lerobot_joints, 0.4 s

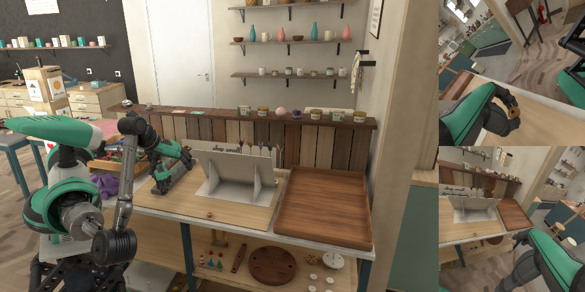R joints 93 74 -19 106 -81 115 -141, 361 -343 475, -1 26 -97, 100 0 -1, 96, tips 15 -12 123, 21 106 124, 4 106 125, -13 107 122, -28 104 102. L joints 64 66 -61 115 99 -64 -42, 431 161 91, 1 2 -100, -13 99 2, 20, tips 15 -28 124, 24 -62 125, 7 -64 125, -10 -42 58, -22 -41 52. Torso joints 228. Base. Camera 145 -1214 924, 38 83 -40, 90 -44 -5
{"right_j1.pos": 92.6, "right_j2.pos": 73.6, "right_j3.pos": -19.2, "right_j4.pos": 106.2, "right_j5.pos": -81.4, "right_j6.pos": 115.1, "right_j7.pos": -140.8, "right_grip.pos": 100, "right_thumb_x.pos": 15.0, "right_thumb_y.pos": -12.0, "right_thumb_z.pos": 123.1, "right_index_x.pos": 21.1, "right_index_y.pos": 105.7, "right_index_z.pos": 124.2, "right_middle_x.pos": 4.0, "right_middle_y.pos": 106.2, "right_middle_z.pos": 125.3, "right_ring_x.pos": -12.5, "right_ring_y.pos": 106.7, "right_ring_z.pos": 121.6, "right_little_x.pos": -28.1, "right_little_y.pos": 104.4, "right_little_z.pos": 102.2, "left_j1.pos": 64.2, "left_j2.pos": 65.6, "left_j3.pos": -61.1, "left_j4.pos": 114.7, "left_j5.pos": 99.2, "left_j6.pos": -64.4, "left_j7.pos": -41.9, "left_grip.pos": 21, "left_thumb_x.pos": 14.9, "left_thumb_y.pos": -28.0, "left_thumb_z.pos": 124.3, "left_index_x.pos": 24.2, "left_index_y.pos": -61.8, "left_index_z.pos": 125.4, "left_middle_x.pos": 6.7, "left_middle_y.pos": -63.9, "left_middle_z.pos": 124.9, "left_ring_x.pos": -10.4, "left_ring_y.pos": -41.6, "left_ring_z.pos": 57.7, "left_little_x.pos": -21.6, "left_little_y.pos": -41.5, "left_little_z.pos": 52.1, "t1.pos": 228.4, "forward.pos": 0.0, "left.pos": 0.0, "turn_left.pos": 0.0}

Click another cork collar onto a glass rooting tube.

{"right_j1.pos": 92.6, "right_j2.pos": 73.6, "right_j3.pos": -19.2, "right_j4.pos": 106.2, "right_j5.pos": -81.3, "right_j6.pos": 115.1, "right_j7.pos": -140.8, "right_grip.pos": 100, "right_thumb_x.pos": 14.9, "right_thumb_y.pos": -11.9, "right_thumb_z.pos": 123.1, "right_index_x.pos": 21.1, "right_index_y.pos": 105.6, "right_index_z.pos": 124.2, "right_middle_x.pos": 3.9, "right_middle_y.pos": 106.2, "right_middle_z.pos": 125.3, "right_ring_x.pos": -12.6, "right_ring_y.pos": 106.7, "right_ring_z.pos": 121.6, "right_little_x.pos": -28.2, "right_little_y.pos": 104.3, "right_little_z.pos": 102.2, "left_j1.pos": 69.7, "left_j2.pos": 65.3, "left_j3.pos": -56.1, "left_j4.pos": 103.7, "left_j5.pos": 102.6, "left_j6.pos": -70.0, "left_j7.pos": -36.2, "left_grip.pos": 5, "left_thumb_x.pos": 15.7, "left_thumb_y.pos": -35.1, "left_thumb_z.pos": 122.6, "left_index_x.pos": 22.8, "left_index_y.pos": -57.2, "left_index_z.pos": 123.9, "left_middle_x.pos": 6.6, "left_middle_y.pos": -61.5, "left_middle_z.pos": 124.1, "left_ring_x.pos": -10.7, "left_ring_y.pos": -41.8, "left_ring_z.pos": 57.5, "left_little_x.pos": -21.3, "left_little_y.pos": -41.5, "left_little_z.pos": 52.0, "t1.pos": 228.3, "forward.pos": 0.0, "left.pos": 0.0, "turn_left.pos": 0.0}
